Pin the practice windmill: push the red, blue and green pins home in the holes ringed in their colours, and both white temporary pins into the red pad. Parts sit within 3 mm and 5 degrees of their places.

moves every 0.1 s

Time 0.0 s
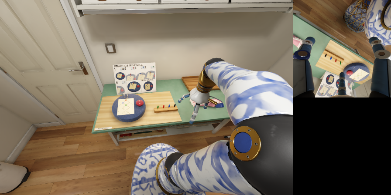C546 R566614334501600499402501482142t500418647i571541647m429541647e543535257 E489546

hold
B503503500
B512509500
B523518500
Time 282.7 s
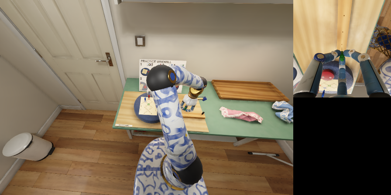C550 R575657352501600501449501414008t500488647i511506647m490506647e515557313 E500550

R500481499
R500481500
R500481500
R500483500
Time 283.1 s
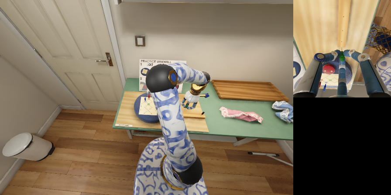C550 R575650352501600501449501414008t500488647i511506647m490506647e515554309 E500550

R500486500
R499488500
R499493500
hold
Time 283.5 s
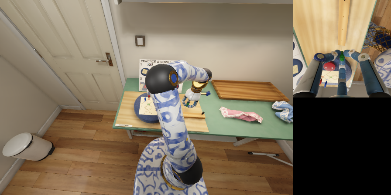C550 R574645352501600501449501414008t500488647i511506647m490506647e514552307 E500550

hold
R499500501
R498500501
R495500502
R492500503
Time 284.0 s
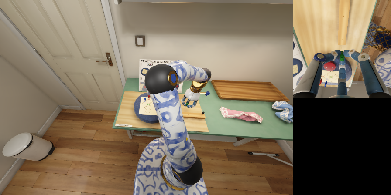C550 R573645352501600501449501414008t500488647i511506647m490506647e514552307 E500550

R490500503
R489500503
R486500504
R484500505
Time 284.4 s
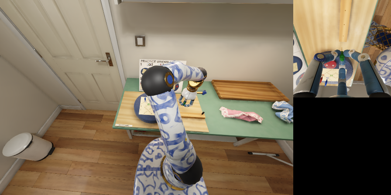C550 R568645354501600501449501414008t500488647i511506647m490506647e511553305 E500550

R482499505
R481499505
R480500506
R479500507i495497497m506495496
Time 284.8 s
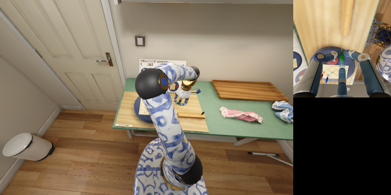C550 R560645356501600501449501414008t500488647i511506647m490506647e507553303 E500550

R477500507
R476500507
R476500507
R476499507e487505495
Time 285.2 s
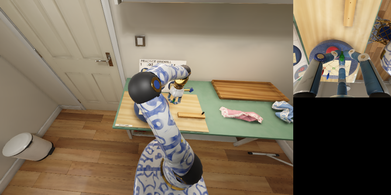C550 R550645359501600501449501414008t500488647i510506646m489506647e502554300 E500550

R474499507
R473500507
R474500507
R473501507
